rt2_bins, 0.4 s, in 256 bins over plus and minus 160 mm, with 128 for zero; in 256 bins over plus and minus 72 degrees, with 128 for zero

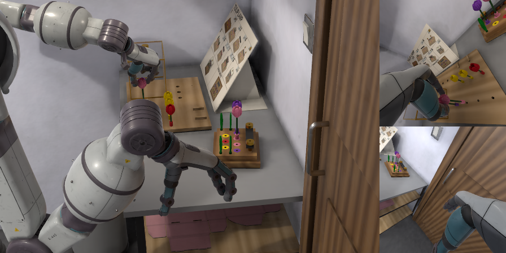R 419 -406 258, 0 0 -100, 100 0 0, 119, tips 21 -13 152, 30 130 154, 6 130 155. L 619 437 147, -2 40 -92, -100 -6 -1, 13, tips 21 -33 153, 24 -77 154, 9 -54 85. Base. Camera -42 -1424 1068, 36 80 -49, 90 -42 -3

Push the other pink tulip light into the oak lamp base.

0 128 128 128 128 128 128 0 128 128 128 128 128 128 128 128 128 119 77 155 128 128 128 255 128 128 128 128 128 128 128 128 125 128 128 128
